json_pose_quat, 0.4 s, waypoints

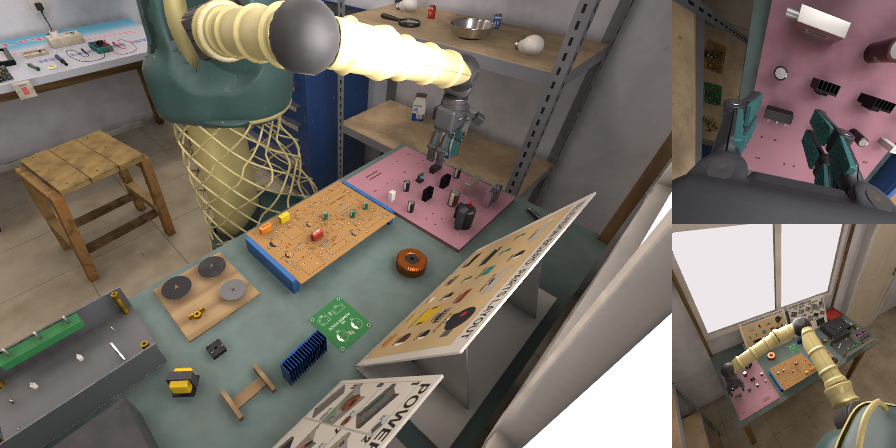R 730 -217 70, 0 0 -100, -54 -84 0, 64. Base. Camera 644 -1177 629, -18 71 -68, 97 24 0
{"arm": {"position": [0.730, -0.217, 0.070], "rotation": [0.000, -0.959, 0.282, 0.000], "gripper": 0.064}, "base": [0.000, 0.000, 0.000]}

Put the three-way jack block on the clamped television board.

{"arm": {"position": [0.732, -0.214, 0.047], "rotation": [0.001, -0.959, 0.283, 0.000], "gripper": 0.061}}
